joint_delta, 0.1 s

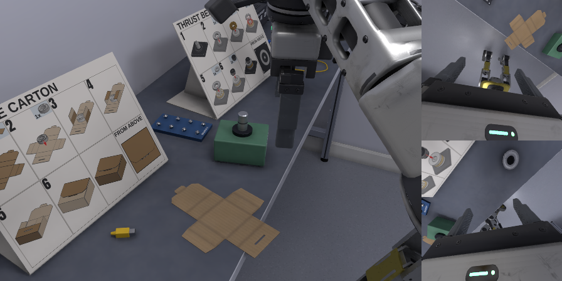R joints 116 96 -97 89 -93 109 -134, 306 -576 172, -1 0 -100, -80 -59 0, 90. L joints 128 31 -84 86 -56 116 -115, 380 135 388, 0 0 -100, 0 -100 0, 110. Torso joints 394. Base. Camera 418 593 658, 10 -81 -57, -99 -12 0

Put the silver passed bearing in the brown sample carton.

R477501486400474449462500 L499500500501500499500500 B500500500
